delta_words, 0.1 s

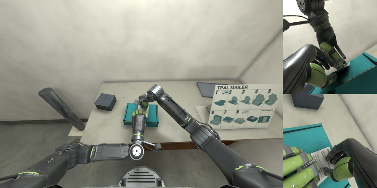R 19 546 393, 8 99 -12, -51 14 85, 16, tips 15 31 125, 21 63 126, 4 62 126, -13 63 121, -27 65 109. L 7 535 330, 5 57 82, -4 82 -57, 16, tips 15 -31 124, 21 -62 126, 4 -62 125, -13 -62 121, -27 -65 109. Base. Head 0 46. Camera 1449, 0 72 69, 100 0 0

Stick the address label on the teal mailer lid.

R down 5 open 1m501500499r500500500l500500500 L right 0 close 1t500500500i500500500m500499500r500500500l500501500 B500500500 E501500
